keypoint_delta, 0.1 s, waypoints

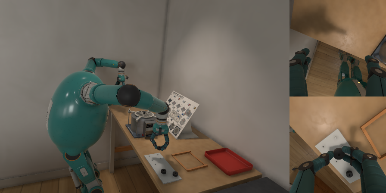R 124 535 922, 2 100 1, 98 -2 -18, 18, tips 0 -17 145, 12 18 146, -12 18 147. L -192 384 1595, 1 100 0, 69 -1 -73, 126, tips 0 75 146, 12 -74 147, -12 -74 147. Base. Camera 615, 2 25 97, 100 -8 0

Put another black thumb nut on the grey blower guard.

R493474556511500491485501506t500514494i500489496m500487496 L486501532515501525487500480t500500500i500499499m500500500 B500500500
